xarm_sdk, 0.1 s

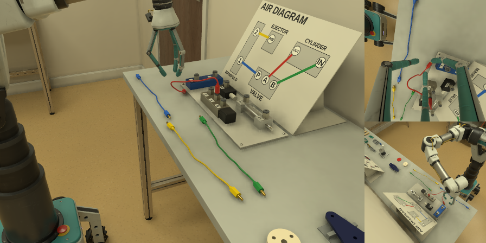R 535 23 75, 9 -10 -99, 97 -21 11, 40, tips 0 -26 199, 23 13 200, -23 13 199. Base. Camera 162 -897 494, 35 78 -52, 91 -41 0
arm.set_servo_cartesian([535.1, 23.3, 75.0, 173.9, 4.4, 77.5])
arm.set_gripper_position(193)
arm.move_thumb(0.0, -26.0, 199.2)
arm.move_index(23.0, 12.7, 199.8)
arm.move_middle(-22.9, 13.2, 199.2)
base.move(0.0, 0.0, 0.0)

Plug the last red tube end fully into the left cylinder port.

arm.set_servo_cartesian([531.5, 30.6, 94.3, 177.6, 1.4, 73.4])
arm.set_gripper_position(192)
arm.move_thumb(0.0, -25.8, 199.1)
arm.move_index(22.8, 12.5, 199.7)
arm.move_middle(-22.9, 13.4, 199.1)
base.move(-0.2, -0.1, 0.0)
